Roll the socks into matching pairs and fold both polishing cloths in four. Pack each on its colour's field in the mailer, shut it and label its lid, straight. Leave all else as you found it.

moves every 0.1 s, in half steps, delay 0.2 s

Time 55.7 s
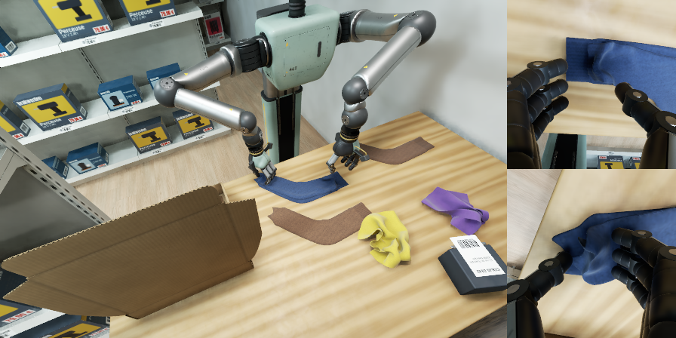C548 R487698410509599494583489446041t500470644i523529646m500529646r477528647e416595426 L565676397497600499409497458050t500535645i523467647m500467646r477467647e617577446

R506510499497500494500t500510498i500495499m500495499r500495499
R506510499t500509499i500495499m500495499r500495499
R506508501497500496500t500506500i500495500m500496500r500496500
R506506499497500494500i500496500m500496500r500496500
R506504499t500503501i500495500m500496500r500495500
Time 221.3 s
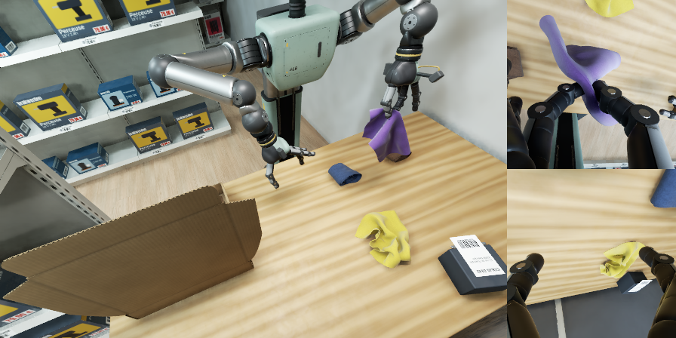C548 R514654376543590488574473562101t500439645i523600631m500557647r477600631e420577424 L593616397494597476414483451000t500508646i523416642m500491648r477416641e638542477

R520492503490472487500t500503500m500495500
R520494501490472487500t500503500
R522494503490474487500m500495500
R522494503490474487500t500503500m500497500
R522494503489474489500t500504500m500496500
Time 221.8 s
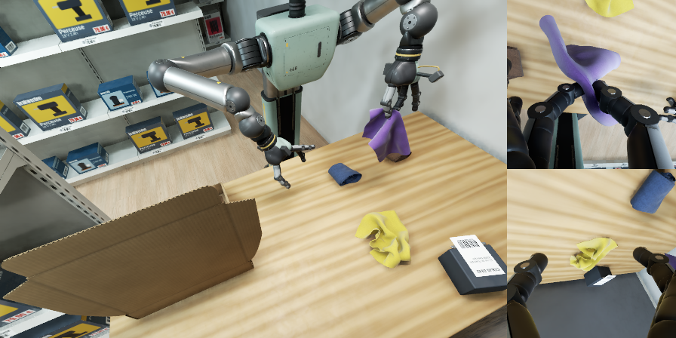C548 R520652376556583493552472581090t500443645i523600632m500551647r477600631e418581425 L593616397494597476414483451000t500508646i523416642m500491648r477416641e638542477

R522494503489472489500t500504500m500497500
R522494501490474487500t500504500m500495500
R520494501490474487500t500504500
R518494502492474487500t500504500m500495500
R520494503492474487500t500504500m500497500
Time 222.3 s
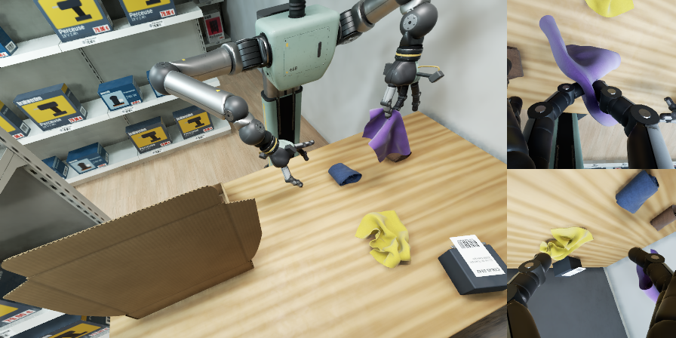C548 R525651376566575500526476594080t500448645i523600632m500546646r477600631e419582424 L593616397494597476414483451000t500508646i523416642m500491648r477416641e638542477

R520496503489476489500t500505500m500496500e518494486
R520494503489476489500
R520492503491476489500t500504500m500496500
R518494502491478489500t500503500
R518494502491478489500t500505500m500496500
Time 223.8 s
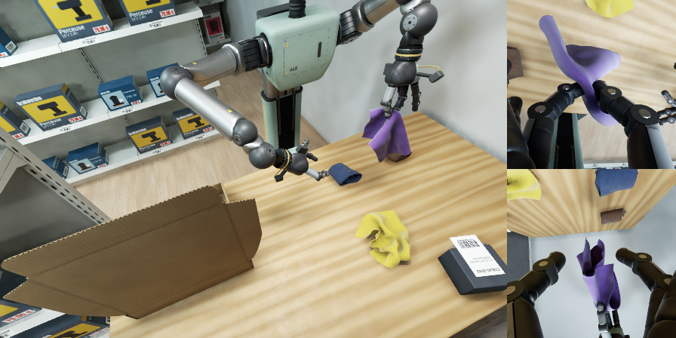C548 R538648376576558529466499594053t500463645i523600632m500534647r477601631e431582414 L593616397494597476414483451000t500508646i523416642m500491648r477416641e638542477

R501498504500498500500t500501500i500504497m500502500r500504496
Rr500503498
Ri500503497
Ri500501499m500501500r500503497
hold
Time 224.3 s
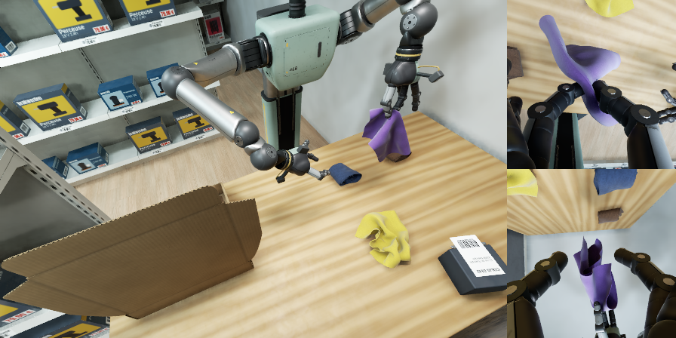C548 R539648376576557530463500593050t500465645i523602629m500533646r477600631e432582413 L593616397494597476414483451000t500508646i523416642m500491648r477416641e638542477

hold
R502496502
hold
hold
hold
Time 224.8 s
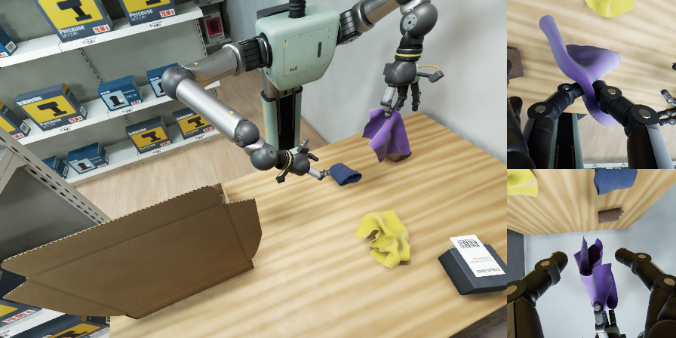C548 R539648376576557530463500593050t500465645i523603629m500533646r477603629e432582413 L593616397494597476414483451000t500508646i523416642m500491648r477416641e638542477

R501498504 B500499500
B497493500
B493482500
B489470500
B485459500
B482452500
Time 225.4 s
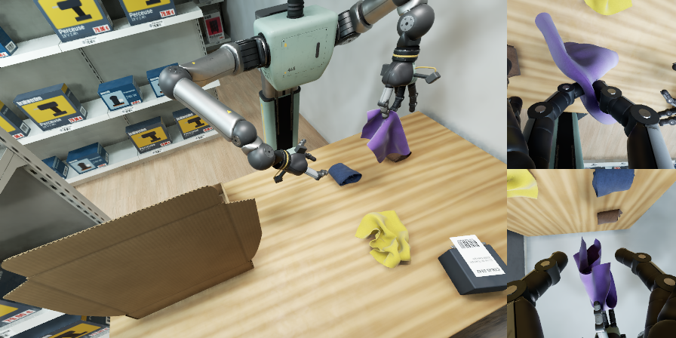C548 R535647376576558530463500593050t500465645i523603629m500533646r477603629e428582413 L590616397494597476415482451000t500508646i523416642m500491648r477416641e635542477

B480446500
B478442500
B477439501
B478442501
B479443500
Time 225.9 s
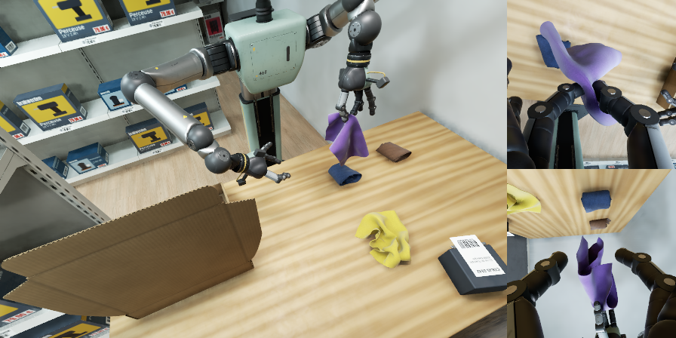C548 R503648375576557530463500593050t500465645i523603629m500533646r477603629e399582413 L557616397494597476414483451000t500508646i523416642m500491648r477416641e606542477

B481448500
B483455500
B487465500
B491474500
B495486500
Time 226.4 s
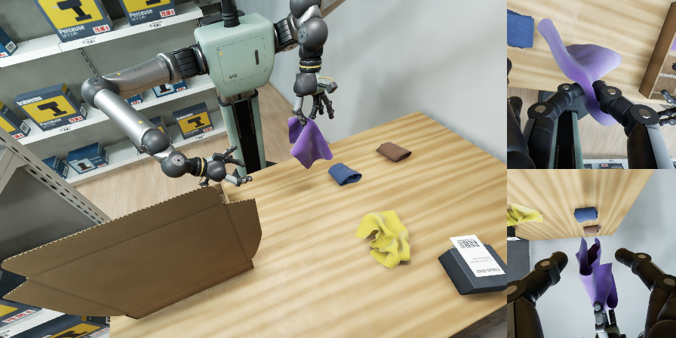C548 R473648375576557530463500593050t500465645i523603629m500533646r477603629e369582412 L527616396495597476414483451000t500508646i523416642m500491648r477416641e575542477

hold
hold
hold
hold
hold
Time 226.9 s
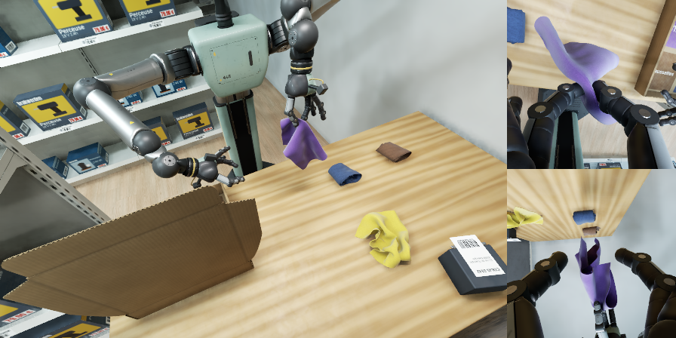C548 R469648375576557530463500593050t500465645i523603629m500533646r477603629e361582412 L523616396494597476415483451000t500508646i523416642m500491648r477416641e567543477

hold
hold
R504498503
hold
hold
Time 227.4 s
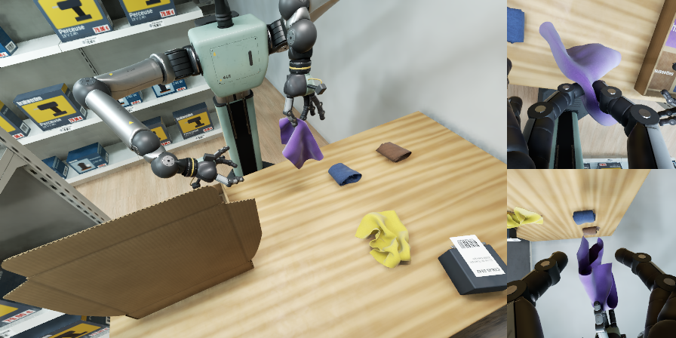C548 R468648375576557530463500593050t500465645i523603629m500533646r477603629e361582412 L522616396494597476414483451000t500508646i523416642m500491648r477416641e567542477

hold
hold
R501498510500504498500 L499498504500494500500
R502496518501506494500 L499498504500486500500
R499496522501508492500 L499498504500484500500e488492498
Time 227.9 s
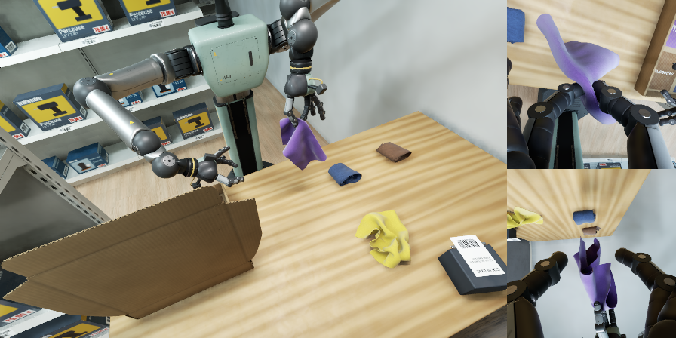C548 R468648375577557529464500593050t500465645i523603629m500533646r477603629e360582413 L522616396495597476415483450000t500508646i523416642m500491648r477416641e567542477

R499496524501508492500 L499498504500482500500e484484502
R501496526501508492500 L501498504498480500500
R503496525501510492500 L502498502498480500500
R505496523501510490500 L502500502500478500500
R507494525501510490500 L500498502500478500500
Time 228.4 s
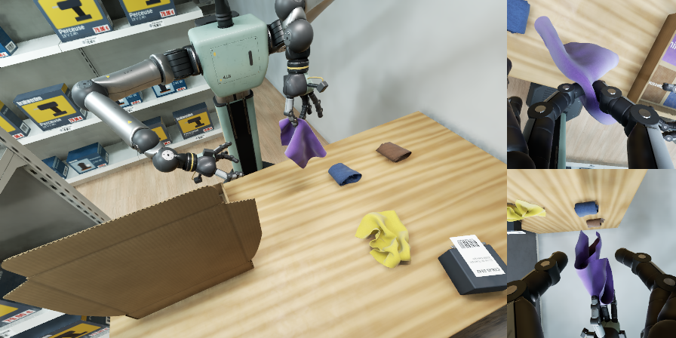C548 R468647381582551524471501596050t500465645i523603629m500533646r477603629e354586417 L522616396499597475424483437000t500508646i523416642m500491648r477416641e565540477

R507494525501512490500 L500498502500476500500e480488497
R509492523502512488500 L501498504500476500500e474480501
R511494526502512488500 L501498504500474500500
R513494526501512490500 L500498502500474500500
R515496524501512490500 L502500502500474500500
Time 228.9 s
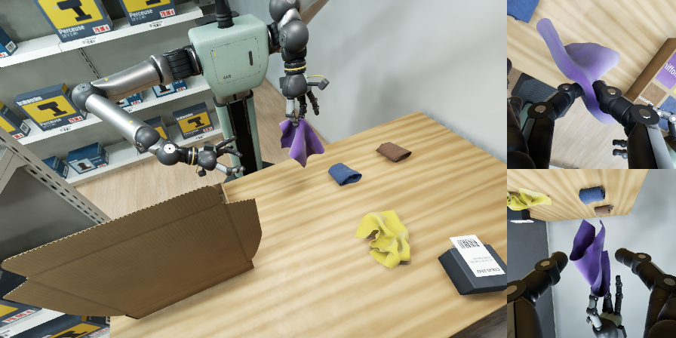C548 R470645387590542515483502598050t500465645i523603629m500533646r477603629e346591423 L522615396505597476442483420000t500508646i523416642m500491648r477416641e560537476

R517498522502512488500 L502500502500474500500e478490495
R518498520502512488500 L499500504500474500500e472484498
R515496522502512488500 L499498504500472500500
R518496520502514488500 L499498504498472500500
R522496517502514488500 L500498502498472500500
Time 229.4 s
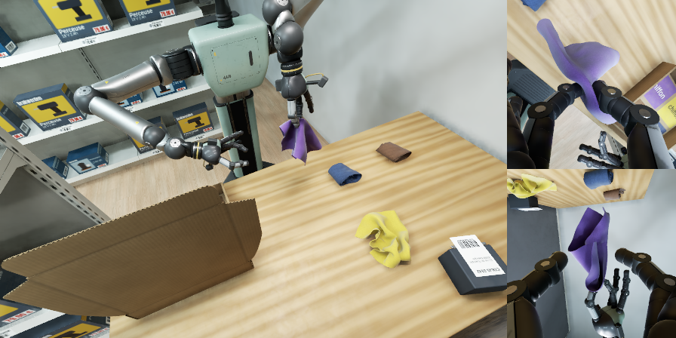C548 R475645392595532505494502600050t500465645i523603629m500533646r477603629e343595426 L522616396511597478464483408000t500508646i523416642m500491648r477416641e555535475

R524496515502512488500 L502500502500474500500e473492492
R524498515502512488500 L502500502500474500500e466484498
R523498513500512488500t500501500m500499500 L500498502500474500500
R524496513500512488500t500502500 L500496502500474500500
R529496512500512488500t500503500i500499501m500496500r500499501 L500498502500474500500e475496491
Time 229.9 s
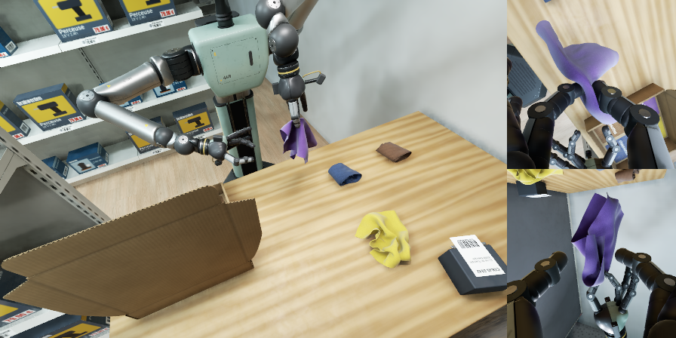C548 R481644395598521494506501600050t500465645i523603629m500533646r477603629e344598425 L522616396516597481488483402000t500508646i523416642m500491648r477416641e549533474

R529496512498512488500t500506499i500495504m500491499r500495504 L502500502500476500500e470490496
R529496512497512490500t500501500i500499500m500499500r500500501 L502498502500476500500
R529496510499512490500t500505499i500499500m500495499r500499501 L499498504500476500500
R533496508497510490500t500500501i500503497m500502500r500503498 L499498504500478500500
R533498506497508490500t500501500 L502498502500480500500
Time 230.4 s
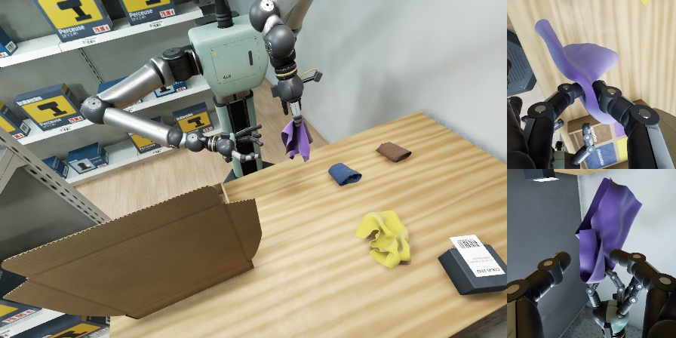C548 R488643397598512484516501599042t500469645i523600631m500528646r477600631e348602421 L522616396520597485510483402000t500508646i523416642m500491648r477416641e544532473

R531498506499508492500i500501500m500502501e536518472 L502498502500480500500e476496495
R527498508499510492500i500501500e536518474 L499500504500482500500e472492500
R525498507497508492500t500504499i500499501m500495499r500499501 L499496504498484500500
R524498505499508494500t500501500i500499500m500499500 L501498504500486500500
R516498502 L504498503500490500500
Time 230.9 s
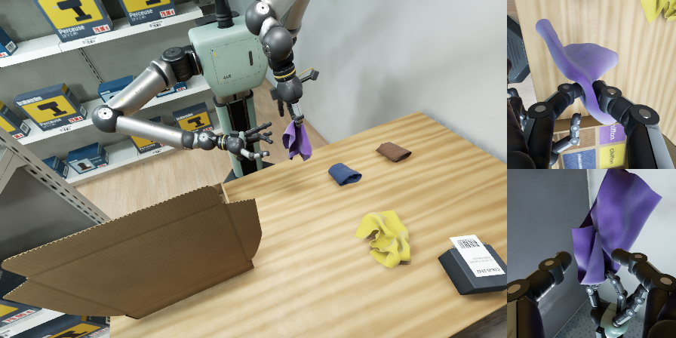C548 R496643398597502475525500597041t500470645i523603629m500528646r477603629e359609414 L521616396522597489529483406000t500508646i523416642m500491648r477416641e538531471

Ri500501499 L502500502
hold
Rr500500499
R499498504
Rr500501499
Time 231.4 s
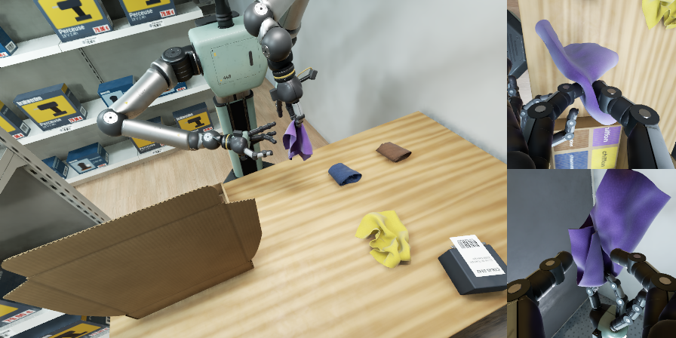C548 R498643398596501473527500596039t500471645i523603629m500528646r477602630e361610412 L521616396523597490533483407000t500508646i523416642m500491648r477416641e538532471

Rr500504496
Rr500504496
hold
Rr500504497
hold
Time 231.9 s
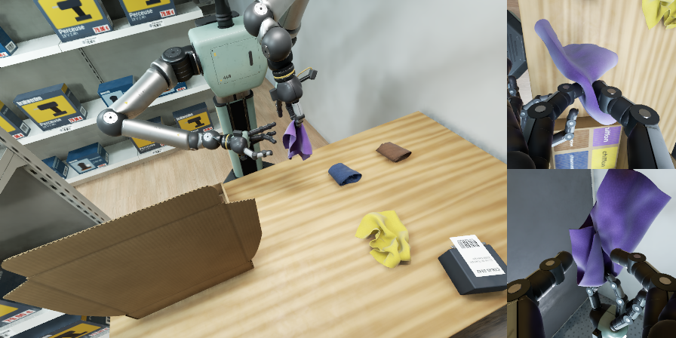C548 R498643398596501473527500596039t500471645i523602629m500528646r477600632e361610412 L522616396523597490533483407000t500508646i523416642m500491648r477416641e538532471

Rr500503497
Rr500501499
hold
hold
hold
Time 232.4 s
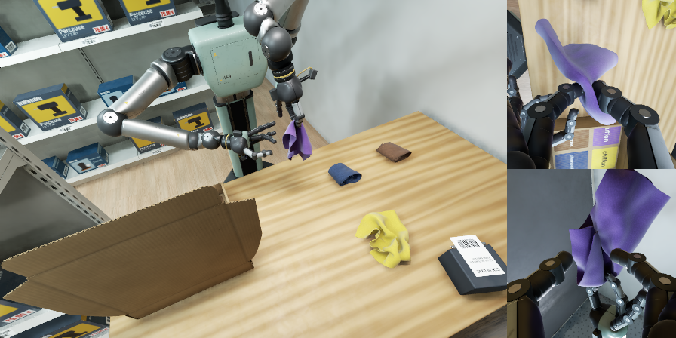C548 R498643398596501473527500596039t500471645i523602629m500528646r477603629e361610412 L521616396523597490533483407000t500508646i523416642m500491648r477416641e538532471

hold
hold
hold
R502498500498492500500 L501498504500504500500
R503498494498486500500 L501498504500508500500
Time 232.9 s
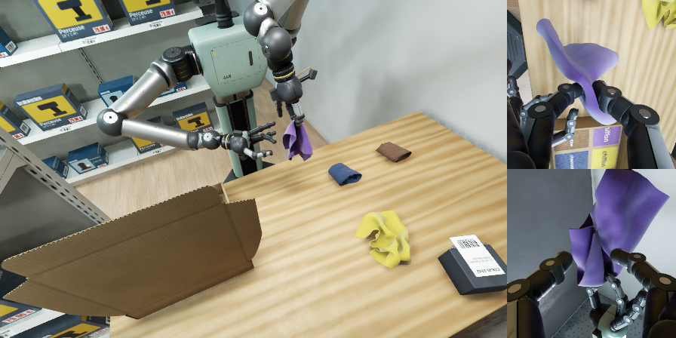C548 R498643398596501473527500596039t500471645i523602629m500528646r477603629e361610412 L521616396523597490533483407000t500508646i523416642m500491648r477416641e538532471

R503500492500482500500m500499500 L501498504500510500500
R503500492500480500500t500501500 L504500503500512500500
R503498490500478500500t500503499i500499501m500495499r500499501 L502498502500514502500
R503498490500476500500t500501500i500501500m500499500 L501498504500514502500
R506498489500476500500t500502500i500500501m500497500 L501498504498514500500
